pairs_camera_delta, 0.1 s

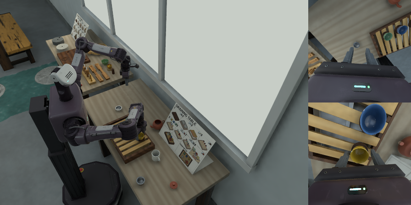R -100 244 1709, 1 73 69, 57 -57 59, 68. L -209 -157 1808, 1 73 69, 0 69 -73, 37. Base. Camera 1440, -1 -73 -69

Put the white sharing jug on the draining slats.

R: position x=+1 y=-2 z=-4 rotation rx=+0.0 ry=+0.2 rz=+0.2 | L: position x=+0 y=+0 z=+0 | base forward=+0 left=+0 turn_left=+0.0
